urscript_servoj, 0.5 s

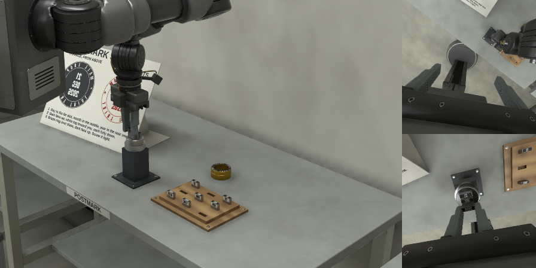R joints 94 28 -118 127 -67 -13 29, 390 -199 158, 0 0 -100, -39 -92 0, 24. L joints 146 -3 -96 111 -54 47 -143, 313 -50 510, 0 0 -100, 0 -100 0, 110. Torso joints 895. Camera -1116 -1026 890, 85 35 -40, 38 -92 1
servoj([1.6342, 0.4820, -2.0538, 2.2152, -1.1659, -0.2193, 0.5068]) # right
rq_move(199) # right
servoj([2.5467, -0.0577, -1.6814, 1.9346, -0.9476, 0.8249, -2.4979]) # left
rq_move(0) # left
set_torso([0.895])

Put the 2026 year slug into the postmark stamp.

servoj([1.6080, 0.4806, -2.0611, 2.1961, -1.1578, -0.2417, 0.4888]) # right
rq_move(205) # right
